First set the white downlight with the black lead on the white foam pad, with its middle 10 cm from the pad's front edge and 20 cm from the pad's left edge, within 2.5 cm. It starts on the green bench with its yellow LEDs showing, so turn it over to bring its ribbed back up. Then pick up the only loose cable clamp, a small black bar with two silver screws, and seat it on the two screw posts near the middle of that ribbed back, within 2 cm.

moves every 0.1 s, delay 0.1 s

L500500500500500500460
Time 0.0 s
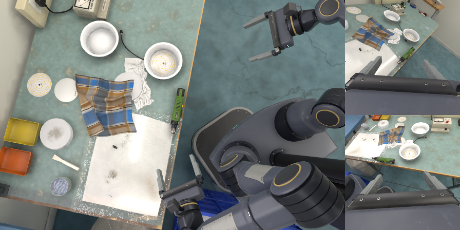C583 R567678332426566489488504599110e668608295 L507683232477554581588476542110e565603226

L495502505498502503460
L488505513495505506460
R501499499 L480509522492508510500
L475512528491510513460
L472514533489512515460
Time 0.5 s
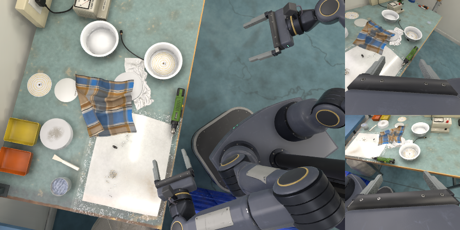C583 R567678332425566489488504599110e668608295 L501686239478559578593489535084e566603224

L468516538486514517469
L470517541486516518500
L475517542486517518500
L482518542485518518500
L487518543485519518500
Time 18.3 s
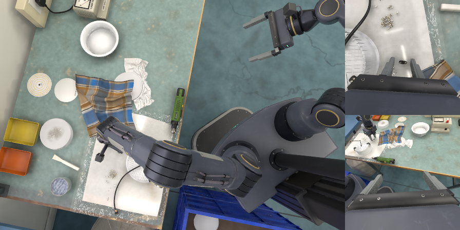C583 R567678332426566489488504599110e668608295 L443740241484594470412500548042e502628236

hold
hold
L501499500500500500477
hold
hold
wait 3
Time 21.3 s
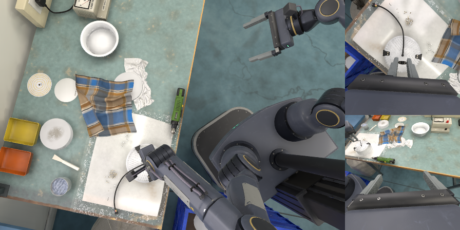C583 R567678332426566489488504599110e668608295 L479714227470594485456500590022e543607200

L489515494
L487520493500502501500
L488521494
L491519495
L494516497500501500500
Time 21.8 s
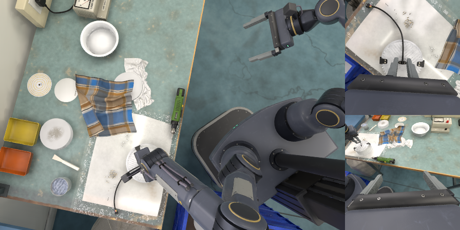C583 R567678332426566489488504599110e668608295 L474723225469594485459500591022e536608206

L497512498
L500508499
L501504500
hold
hold
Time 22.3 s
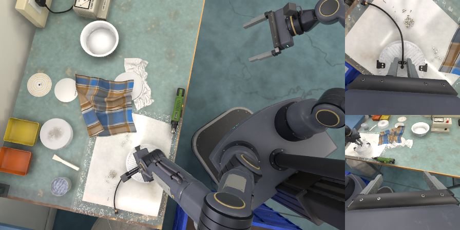C583 R567678332426566489488504599110e668608295 L472728224469594486459501591022e530609211

L500499500501500500514
L501499499501500500507
L501499499500500500500
hold
L501496500
L502488500
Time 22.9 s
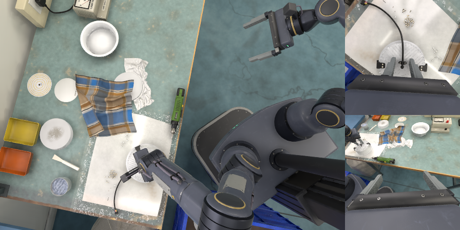C583 R567678332426566489488504599110e668608295 L472728224469594486459500591036e530609211

L504480501500500501540
L507473503499500502540
L511467504499500502540
L515462506499500503540
L517461506499500503528
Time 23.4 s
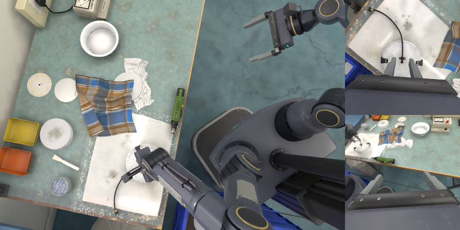C583 R567678332426566489488504599110e668608295 L475717225467593485459500591042e540607203

L518463507498500503500
L516469506498500502500
L513474505499500502500
L509483503
L504492502
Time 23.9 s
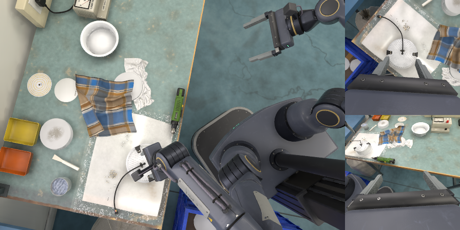C583 R567678332426566489488504599110e668608295 L483699229462591483460500591070e554609189

hold
hold
hold
hold
hold
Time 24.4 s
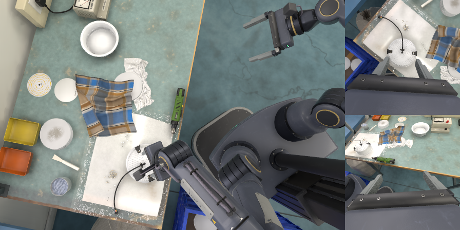C583 R567678332426566489488504599110e668608295 L484697229462591483459500591070e555610188

L501500500
hold
hold
hold
hold
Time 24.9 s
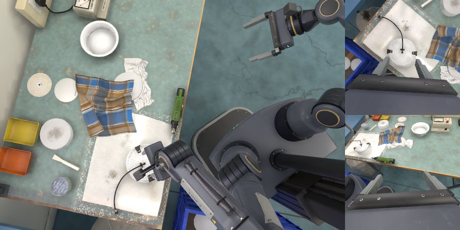C583 R567678332426566489488504599110e668608295 L484697229462591483459500591070e555609188

done
